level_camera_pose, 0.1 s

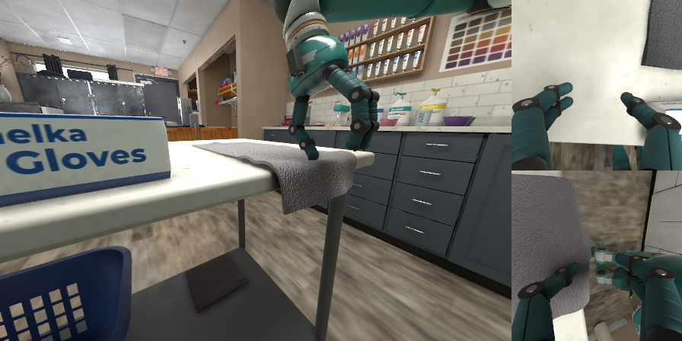R 109 25 246, 20 93 -30, 53 -36 -77, 51, tips 0 -34 145, 12 34 147, -12 34 147. L -471 -66 80, -17 95 24, 82 0 57, 70, tips 0 44 146, 12 -42 147, -12 -43 147. Head -34 14. Camera 906, 0 25 97, 100 0 0
R527506311520593470553464423051t500500500i500500500m500500500 L382484270483595524582500557070t500500500i500500500m500500500 E500500

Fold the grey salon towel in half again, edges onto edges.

R530507308523592468552460424053t500498501 L382483270483595524582500557070
